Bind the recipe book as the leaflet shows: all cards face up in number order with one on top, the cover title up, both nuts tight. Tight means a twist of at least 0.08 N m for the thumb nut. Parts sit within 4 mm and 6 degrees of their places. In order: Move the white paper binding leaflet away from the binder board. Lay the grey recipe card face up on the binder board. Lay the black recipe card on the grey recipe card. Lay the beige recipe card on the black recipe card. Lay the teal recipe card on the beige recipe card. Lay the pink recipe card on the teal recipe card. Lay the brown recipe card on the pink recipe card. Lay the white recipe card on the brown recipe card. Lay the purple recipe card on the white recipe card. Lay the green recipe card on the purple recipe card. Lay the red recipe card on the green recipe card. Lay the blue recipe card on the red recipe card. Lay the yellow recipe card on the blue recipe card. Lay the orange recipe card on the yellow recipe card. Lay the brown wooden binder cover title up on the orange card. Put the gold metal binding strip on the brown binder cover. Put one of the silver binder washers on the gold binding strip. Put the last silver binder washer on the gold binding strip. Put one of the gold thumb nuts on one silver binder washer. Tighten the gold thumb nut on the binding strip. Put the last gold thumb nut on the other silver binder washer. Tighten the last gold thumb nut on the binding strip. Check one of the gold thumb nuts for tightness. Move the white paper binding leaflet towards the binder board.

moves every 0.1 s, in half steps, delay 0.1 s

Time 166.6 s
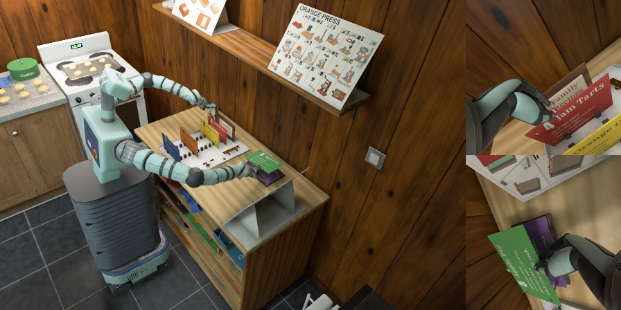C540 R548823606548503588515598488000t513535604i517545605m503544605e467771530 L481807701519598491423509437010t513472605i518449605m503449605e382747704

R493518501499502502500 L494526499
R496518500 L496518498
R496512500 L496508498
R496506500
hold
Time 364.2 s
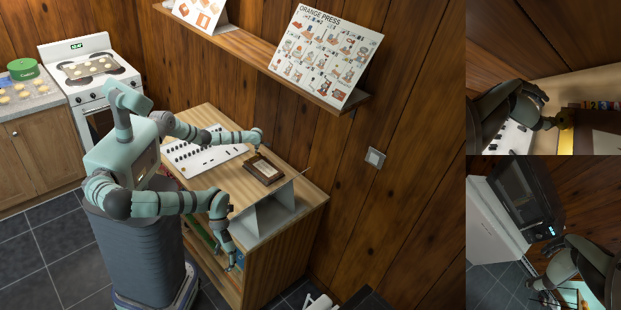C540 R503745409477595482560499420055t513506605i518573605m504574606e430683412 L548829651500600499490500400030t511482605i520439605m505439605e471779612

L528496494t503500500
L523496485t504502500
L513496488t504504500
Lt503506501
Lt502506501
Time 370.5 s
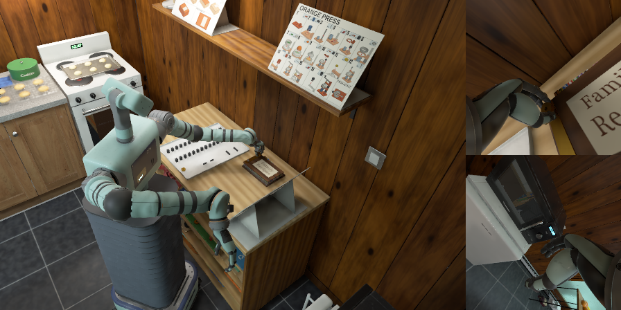C540 R504745409477595482560499420055t513506605i518573605m504574606e430683412 L550829642500600500430500429015t514474604i520447605m504446605e459780622

L498496501499524498500
L498496501499522498500
L496494501500522500500
L497496500500524500500
L498496501500524500500
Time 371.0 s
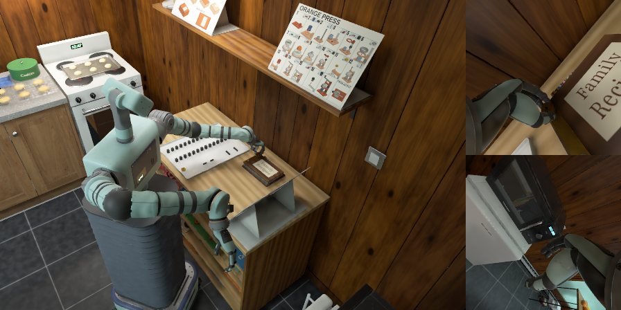C540 R504745409477595482560499420055t513506605i518573605m504574606e430683412 L550829642500600500415500447015t514474604i520447605m504446605e456777627

L497494502500522500500
L498496501500520500500t499475489m500513495
L498496501499512498500
hold
L498496501502502499500
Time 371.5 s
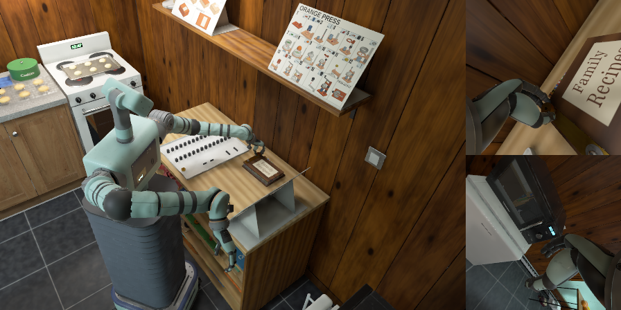C540 R503745409477596482560499420055t513506605i518573605m504574606e430683412 L550829642500600499408500461015t514474604i520447605m504446605e455775630

hold
L498496501500500500500
hold
hold
L498496501500514500500
L498496501500528500500
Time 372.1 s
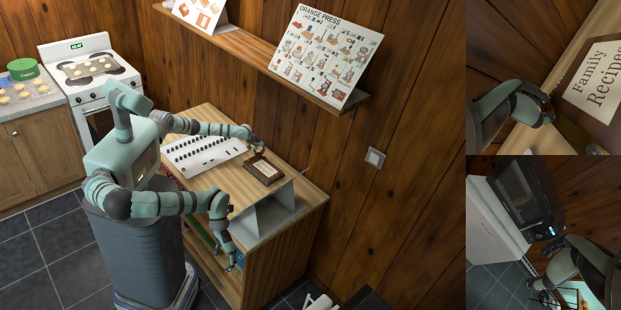C540 R503745409477596482560499420055t513506605i518573605m504574606e430683412 L550829642501600500408501462015t514474604i520447605m504446605e455775630

L497496502500534500500
L497496502500534500500
L498496501500534500500
L498494501500534500500
L498496501500534500500
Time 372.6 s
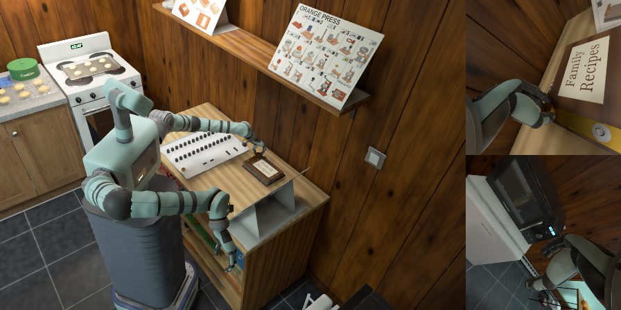C540 R503745409477596482560499420055t513506605i518573605m504574606e430683412 L550829642500600500400500491015t513474604i520447605m504446605e455771633

L498496501500534500500
L498496501500534500500
L498496501500534500500
L498496501500534500500
L498496501500534500500
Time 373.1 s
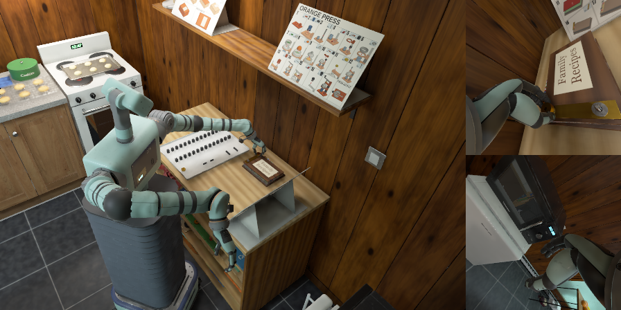C540 R503745409477596482560499420055t513506605i518573605m504574606e430683412 L550829642500600500403500523015t513474604i520447605m504446605e459770632

L498496501500534500500t499475490
L498496501500534500500
L498496501500534500500
L498496501501532502500
L498496501501520502500
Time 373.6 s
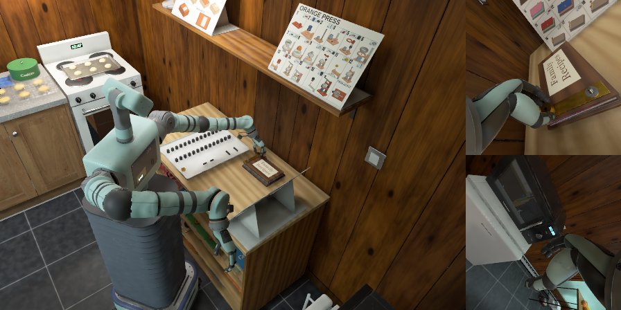C540 R503745409477596482560499420055t513506605i518573605m504574606e430683412 L550829642501600500417501556015t513474604i520447605m504446605e467768627

L498496501500508500500
hold
hold
hold
L497496500
hold
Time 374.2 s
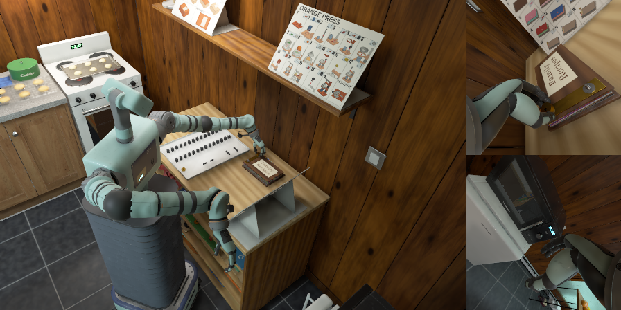C540 R503745409477596482560499420055t513506605i518573605m504574606e430683412 L550829642501600500421501561015t513474604i521447605m504446606e472766625

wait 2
Lt499485495i498507498m500509497
Lt500497500i500501500m500502500
Lt500501500i500499500m500499500
Lt500501500i500499500m500499500
Lt500501499i500498499m500498499
Lt500502500i500498500m500498500
Lt500507500i500494500m500494500
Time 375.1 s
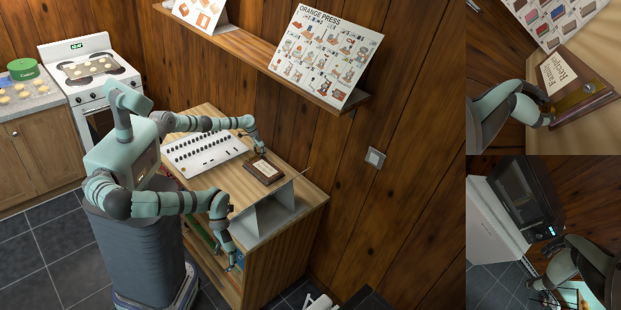C540 R504745409477595482560499420055t513506605i518573605m504574606e430683412 L550829642501600500421501561020t513476605i521445605m504443606e471766626

Lt500506500i499493500m501495499
Lt500504500i499496500m501498499
hold
L497496500500484500500i500501500
L498496501501446502500
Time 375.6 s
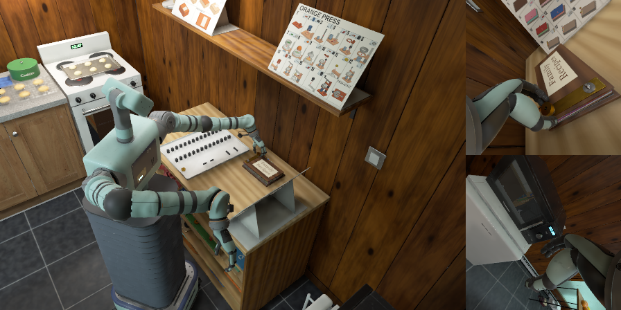C540 R504745409477595482560499420055t513506605i518573605m504574606e430683412 L550829643500600500421500561031t513482604i520439605m505439605e471766626

L497496500500414500500
L495496494499402498500e430516530
L497496492499398496500e457528503
L501494494500392497500e483540478
L502494496500388497500
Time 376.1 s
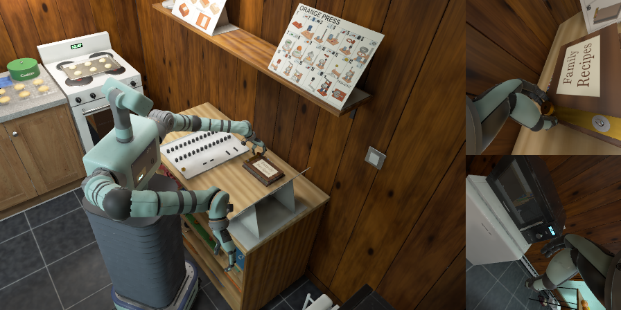C540 R503745409477595481560499420055t513506605i518573605m504574606e430683412 L549829642499600500401499490030t513482604i520439605m505439605e455772632

L502496499502388499500
L500494500502388499500
L498494501503386500500
L497496500503392500500
L498496501504432502500
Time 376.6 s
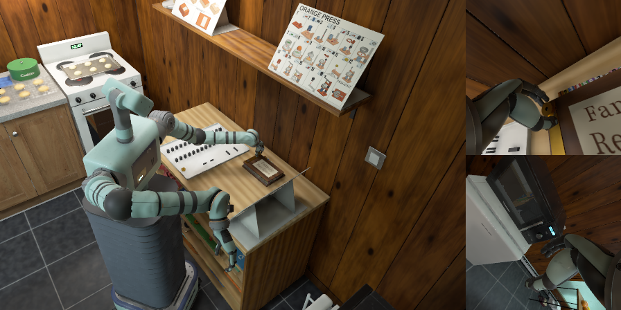C540 R504745409477595481560499420055t513506605i518573605m504574606e430683412 L550829643501600498461499408030t513482604i520439605m505439605e465782615

L496494505502474503500
L486494508
L474496512
L475496519
L484498525
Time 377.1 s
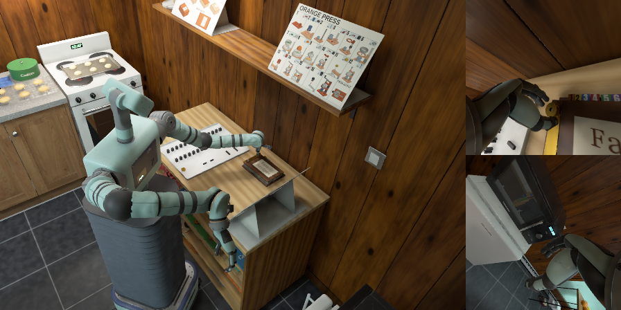C540 R504745409477595482560499420055t513506605i518573605m504574606e430683412 L548829645501600500491500400031t513483605i520439605m505439605e471782609

L499498528
L511496527
L521494517t500499500
L525496506
L528496497
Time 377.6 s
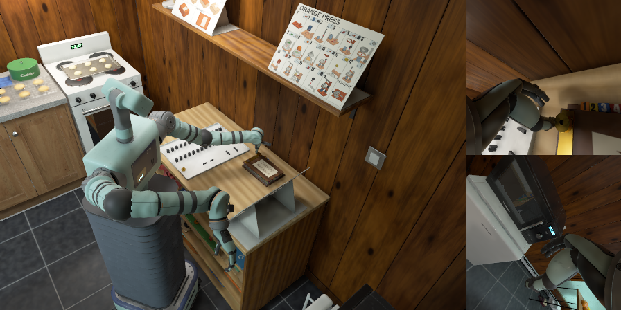C540 R504745409477595482560499420055t513506605i518573605m504574606e430683412 L548829652500600499491499400030t510482604i520439605m505439605e473778612

L525496486t504501500
L517496477
L510496470t504506501
L497496470t502507501
L487496472t500508501
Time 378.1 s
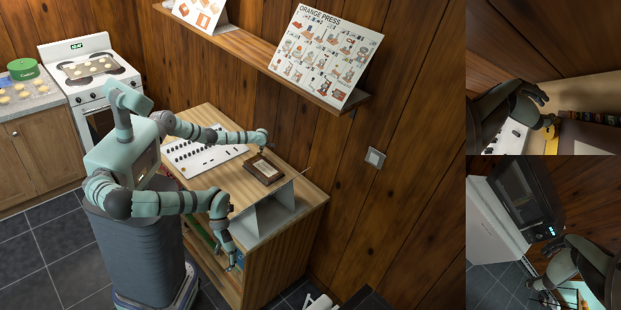C540 R504745409477595481560499420055t513506605i518573605m504574606e430683412 L555829648500600500491500400026t514477604i520439605m505439605e479775608

L477496480
L472496486t498503500
L470496497t498499500
L470498507t498498500e475512514
L476498518t499497500e482504519
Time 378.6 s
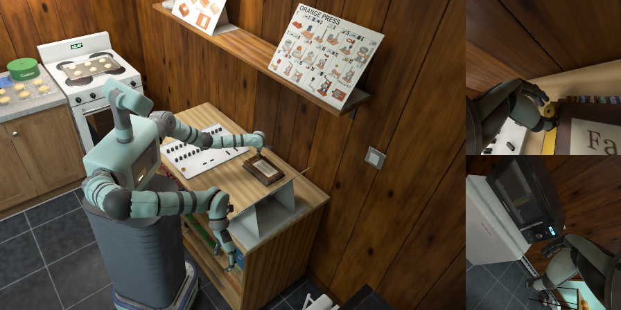C540 R503745409477596482560499420055t513506605i518573605m504574606e430683412 L549829644501600500490500400033t514485605i520439605m505439605e472781608

L484496525e491496517
L496496528
L509496528
L521496517
L526494508
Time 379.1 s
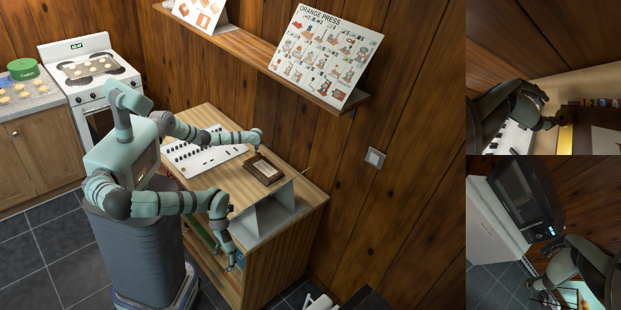C540 R503745409477596482560499420055t513506605i518573605m504574606e430683412 L547829651500600499491499400031t512482605i520439605m505439605e471779612

L528496497
L526496485t504500500
L517496477t505502500
L509496473
L500496470t506505501
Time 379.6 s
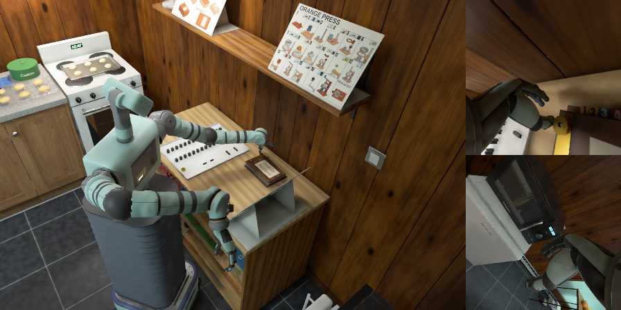C540 R504745409477595481560499420055t513506605i518573605m504574606e431683412 L554829650500600500491500400026t510478604i520439605m505439605e478774610

L490496470t505507501
L481496475t504508501
L475496481t503510502
L478498484t502509501
L482498489t498502500
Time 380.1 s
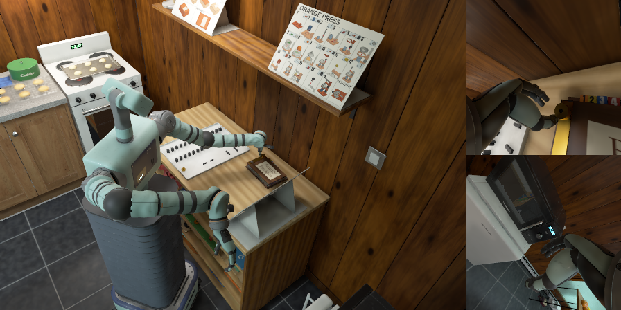C540 R503745409477595482560499420055t513506605i518573605m504574606e430683412 L551829644501600500490500400031t515482604i520439605m505439605e474779608

L488498494t497498500
Lt497496500
hold
hold
hold
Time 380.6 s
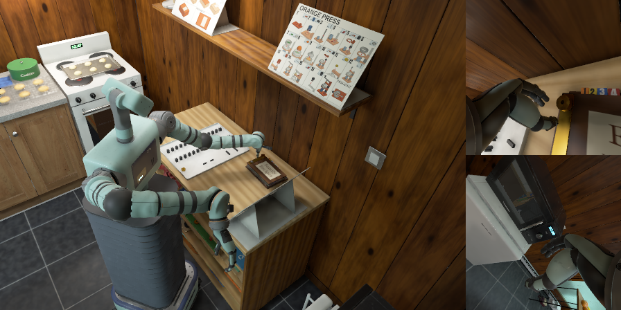C540 R503745409477595482560499420055t513506605i518573605m504574606e430683412 L549829643500600500490500400031t513483605i520439605m505439605e472782608

L498478497
L502464496
L526472485
L548490474
L534504479
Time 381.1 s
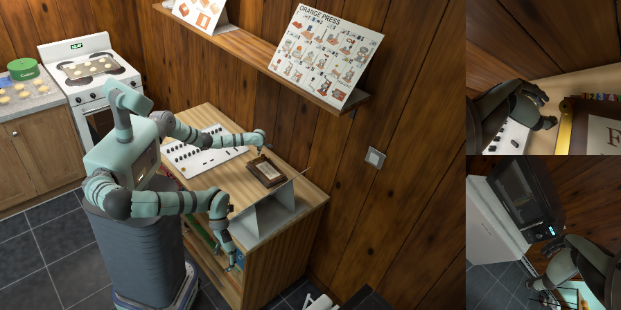C540 R503745409477595481560499420055t513506605i518573605m504574606e430683412 L552825641500600499490499400030t513482605i520439605m505439605e474780607

L510512493
L499514498
L496514501t500497500i500502500m500502500
L494508499t500495500i500504500m500504500
Lt500495500i500504500m500504500
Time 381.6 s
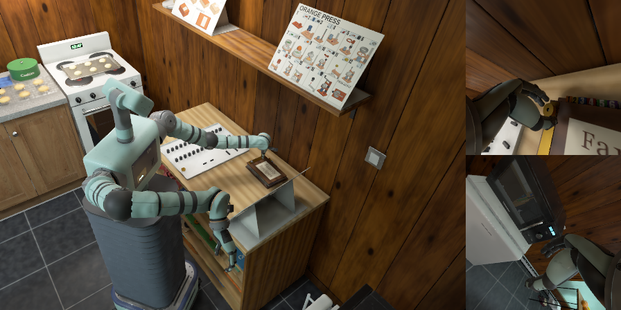C540 R504745409477595482560499420055t513506605i518573605m504574606e430683412 L556829639500600500491500400029t513481605i520440605m505440605e479777604

Lt500495500i500504500m500504500
Lt500495500i500504500m500504500
Lt500501500i500504500m500504500
L497496500500504500500t500495499i500501500m500501500
L497496500500526500500t501485495i499506498m500506497
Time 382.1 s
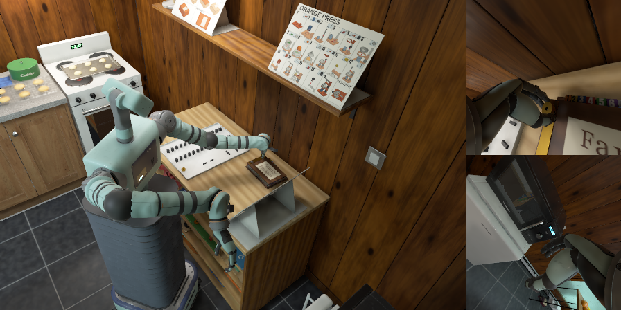C540 R504745409477595482560499420055t513506605i518573605m504574606e430683412 L556829639500600500491500400020t513477605i520444605m505444605e479777604

L497496500500550500500t503475491i498510497m499510496e457516540
L497496500502552499500t503473489i498511496m499511495
L496496501499546498500i498512496m499512495
L496496501499540498500t500475489
L498496501500534500500t498475490
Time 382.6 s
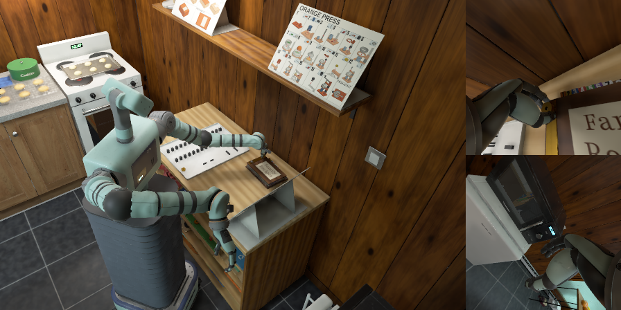C540 R503745409477596482560499420055t513506605i518573605m504574606e430683412 L556829639500600500455500411016t516474604i520445605m504446604e470780612

L498496501500530500500m501510496
L498494501500528500500
L498496501500528500500t496475490
L498496501499528498500
L497496500499526498500t495475490
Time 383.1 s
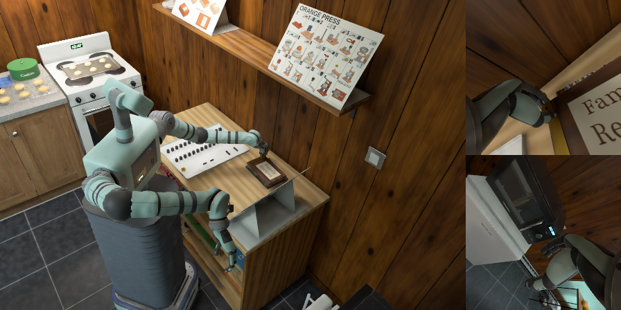C540 R503745409477595482560499420055t513506605i518573605m504574606e430683412 L556829639500600500432500427015t517474604i519445605m505447605e465779618

L497496500500524500500
L498496501500524500500t494475489
L497496500500524500500
L497496500500524500500
L498496501500524500500t492475489
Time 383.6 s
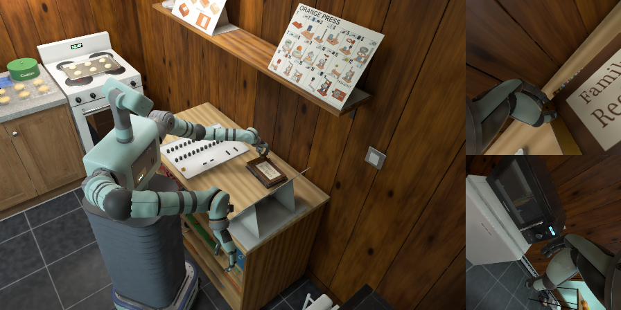C540 R504745409477595482560499420055t513506605i518573605m504574606e430683412 L556829639500600500417500444015t518474604i519445605m505447605e462778623

L497496500500524500500
L497496500500524500500t489475489
hold
L497496500499506498500
hold
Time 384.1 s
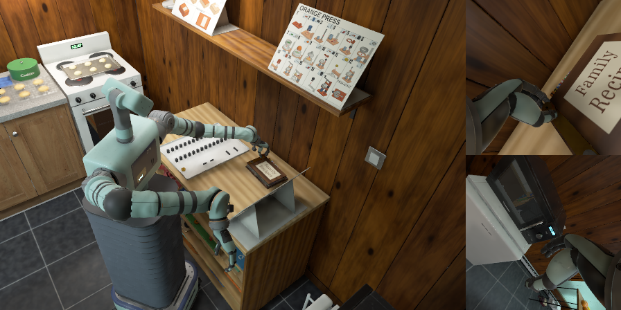C540 R503745409477595482560499420055t513506605i518573605m504574606e430683412 L556829639500600500408500460016t515474604i519444605m505447604e461776625

Lt498476490i499514495m500509496
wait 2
Lt498487496i499507498m500504498
Lt500499500i499500500m500500501
Lt500501500i499499500m500499500
Lt500501500i499498500m500498500
Lt500501499i500498500m500498499
Lt500502499i500497500m500497500
Lt501508499i500494500m500492500
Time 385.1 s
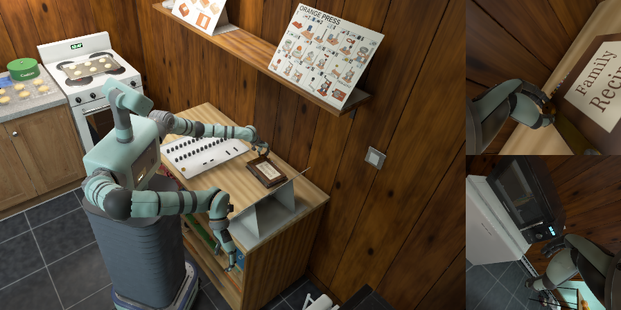C540 R504745409477595481560499420055t513506605i518573605m504574606e430683412 L556829639500600499408500461021t511477605i520442605m505445605e461776626

Lt502509500i500496500m501491501
Lt502506500i500498500m501494500
Lt501501500m500499500
L497492500m500501500
L497486500
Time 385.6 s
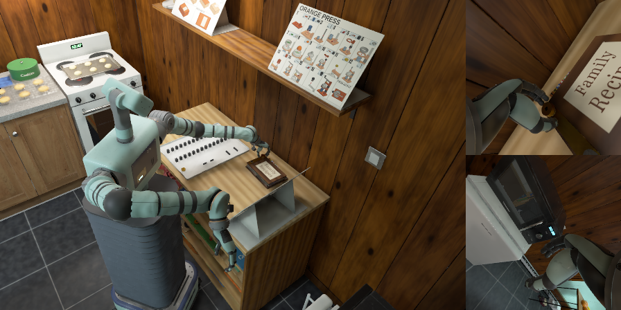C540 R504745409477595482560499420055t513506605i518573605m504574606e430683412 L556829639501600499408500462035t512484604i520438605m506437605e461776626

L488480501
L475476507500496500500t500500501
L455476507500490500500e459496526
L430478503500482500500
L406484496500470500500
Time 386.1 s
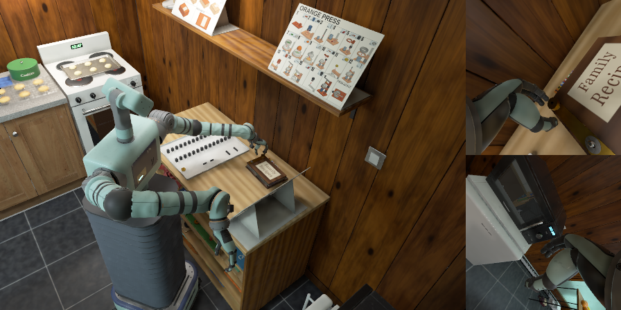C540 R504745409477595482560499420055t513506605i518573605m504574606e430683412 L551825640501600499409500458033t512484604i520438605m505438605e455775630

L388492488500460500500
L377494480500454503500
L373496479500448503500
L372496477498446501500
L371498475498446501500
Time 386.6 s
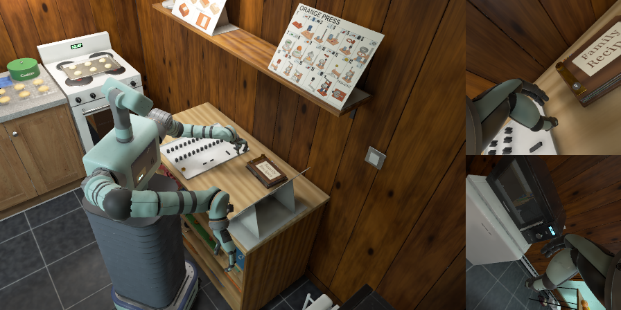C540 R503745409477595482560499420055t513506605i518573605m504574606e431683412 L521823637501600500431500427033t512484605i520438605m505438605e430782631

L371498475501446502500
L371498475501446504500
L371498475500448503500e423536415
L369498474500448503500e422524414
L375502474500452503500e422504434
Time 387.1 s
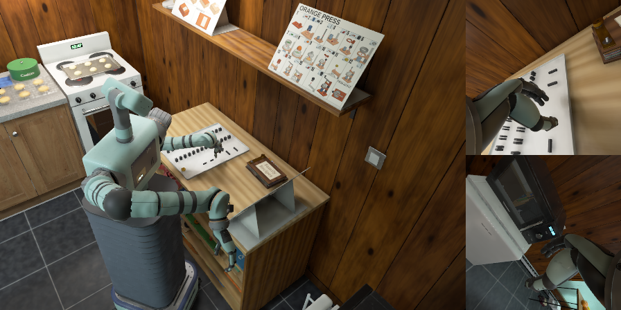C540 R503745409477595482560499420055t513506605i518573605m504574606e431683412 L489822631502600499470500405033t512484605i520438605m505438605e406794612

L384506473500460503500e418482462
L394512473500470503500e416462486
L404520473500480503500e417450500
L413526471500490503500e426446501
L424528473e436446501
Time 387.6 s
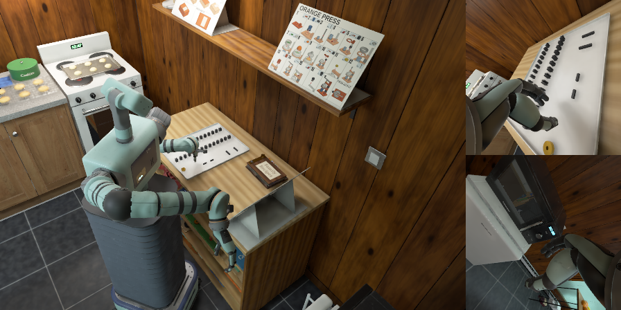C540 R503745408477596482560499420055t513506605i518573605m504574606e431683412 L456825623502600500507500400033t512484605i520438605m505438605e382786604

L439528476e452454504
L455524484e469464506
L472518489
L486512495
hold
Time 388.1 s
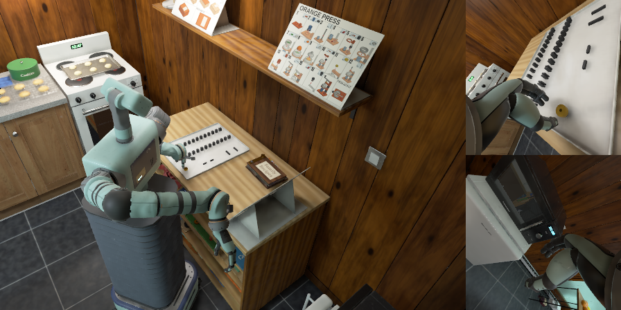C540 R503745408477596482560499420055t513506605i518573605m504574606e431683412 L441832617501600501508501400033t512484605i520438605m505438605e370775605

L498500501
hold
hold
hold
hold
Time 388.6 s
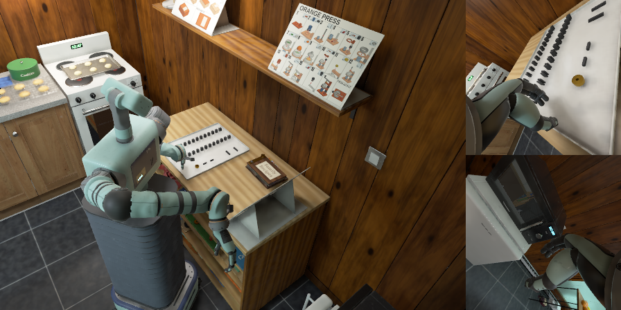C540 R503745408477596482560499420055t513506605i518573605m504574606e431683412 L441833617500600500508500400033t512484605i520438605m505438605e370775605

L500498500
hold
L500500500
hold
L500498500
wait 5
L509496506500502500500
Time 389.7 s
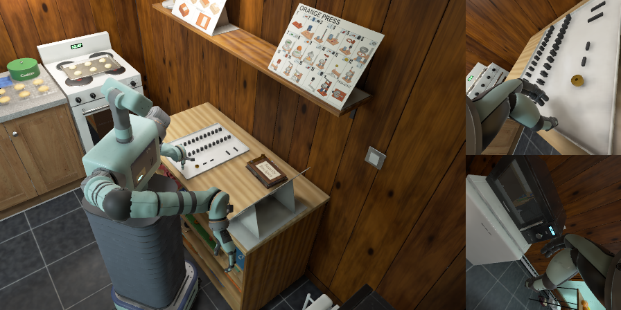C540 R503745408477596482560499420055t513506605i518573605m504574606e431683412 L441833617500600500508500400033t512484605i520438605m505438605e370775605

L523496510500506500500
L541498514500512500500
L556498520500518500500e542516538
L561496524500520500500e548512546
L558494524500518500500e546510543
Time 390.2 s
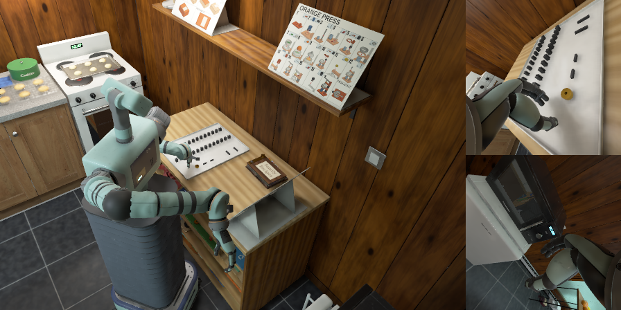C540 R503745408477596482560499420055t513506605i518573605m504574606e431683412 L451833621500600500498500400033t512484605i520438605m505438605e376779610

L545496516500514500500
L528496511500510500500
L514496505
L503496500
hold
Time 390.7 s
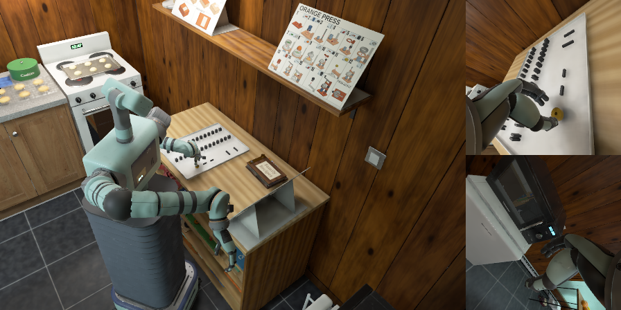C540 R503745409477596482560499420055t513506605i518573605m504574606e431683412 L460833624499600500488500401033t512484605i520438605m505438605e385781617

hold
hold
L499506498
L498516497500502497500
L496524498
L497526500
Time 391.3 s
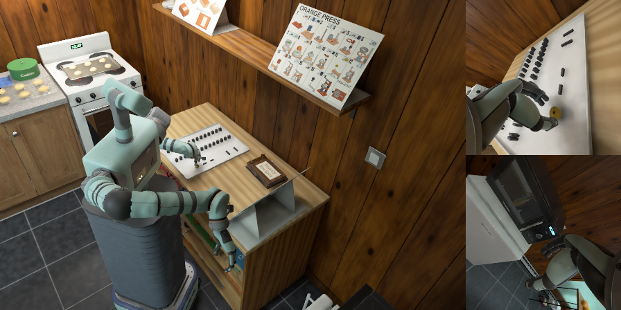C540 R503745409477596482560499420055t513506605i518573605m504574606e431683412 L460835624500600500488500401033t512484605i520438605m505438605e385780617

L500522500
L500514500
L497506500
L497500500
hold
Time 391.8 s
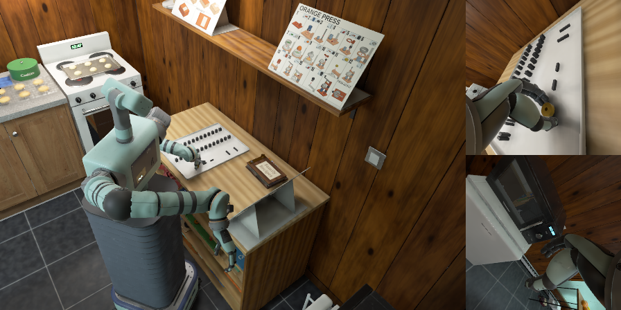C540 R503745409477596482560499420055t513506605i518573605m504574606e431683412 L460840624501600500487500401033t513484605i520438605m505438605e385781618

Lt500496500i500503500m500502500
Lt500494500i500505500m500505500
hold
Lt500494500i500505500m500505500
Lt500494499i500505500m500505500
Li500505500m500505500
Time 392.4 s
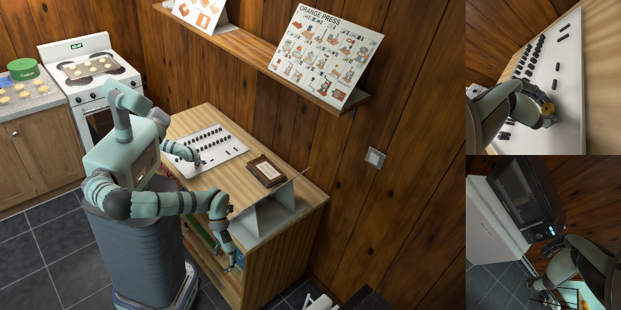C540 R503745408477596482560499420055t513506605i518573605m504574606e431683412 L460840623501600500487500401024t513479605i520443605m505443605e385781618

Lt500499499i500503500m500505500
Lt500497499i500501499m500501499
Lt500493498i500503499m500501499
Lt501488497i499504498m500503498
Lt501488497i499505499
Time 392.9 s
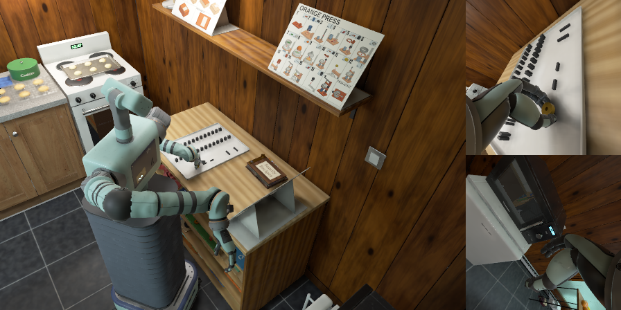C540 R503745409477596482560499420055t513506605i518573605m504574606e431683412 L460840624501600500487500401020t513478604i520445605m506446605e385781618

L500492500e502496506
L500484500
L498476501
L497470500
L497474500
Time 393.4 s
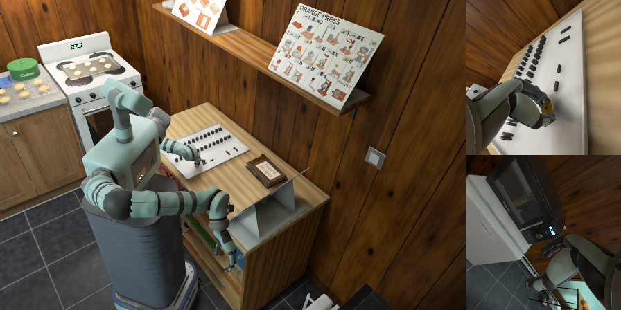C540 R503745409477595482560499420055t513506605i518573605m504574606e431683412 L460838624501600500487500401018t513476604i520445605m506446605e385780618

L500482500
L500490500
hold
hold
hold
hold
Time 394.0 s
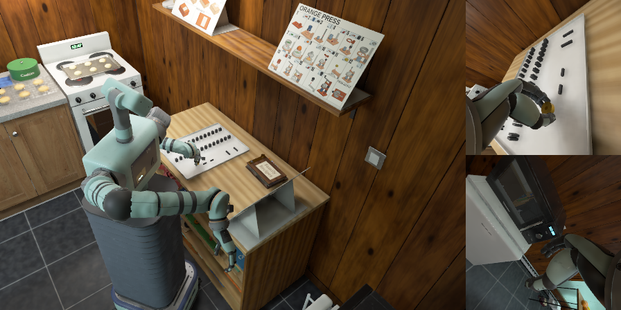C540 R503745409477596482560499420055t513506605i518573605m504574606e431683412 L460834624501600500487500401018t513476604i520445605m506446605e384780617

L506492501
L514488505
L524484509
L534478512e532516506
L547472515e545522506
